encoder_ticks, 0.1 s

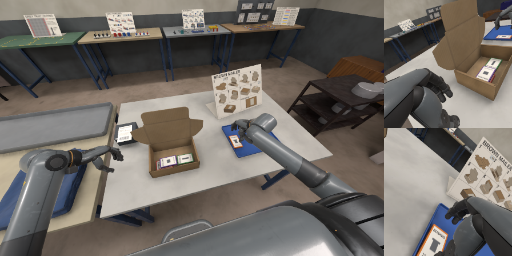R joints -10 54 -9 117 31 -58 32, 504 -384 884, 0 -1 -100, 100 -6 0, 69, tips 17 4 123, 27 90 125, 6 90 125, -16 90 121. L joints -6 35 4 126 63 -81 -3, 452 244 935, -17 -29 -94, -87 50 0, 36, tips 17 -20 123, 26 -73 125, 6 -73 124, -15 -73 121. Torso joints 708. Base. Head -14 49. Camera 125 -19 1460, 64 -16 -75, -25 -97 0
1929,2662,1949,3379,2396,1393,2415,69,17,4,123,27,90,125,6,90,125,-16,90,121,1975,2441,2089,3479,2764,1125,2013,36,17,-20,123,26,-73,125,6,-73,124,-15,-73,121,708,0,0,2048,1884,2603

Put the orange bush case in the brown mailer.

1929,2659,1946,3377,2392,1396,2415,71,16,3,123,27,91,125,6,90,125,-16,91,121,1975,2441,2089,3479,2765,1125,2013,37,17,-20,123,26,-72,125,6,-73,124,-15,-73,121,708,0,0,2048,1884,2603
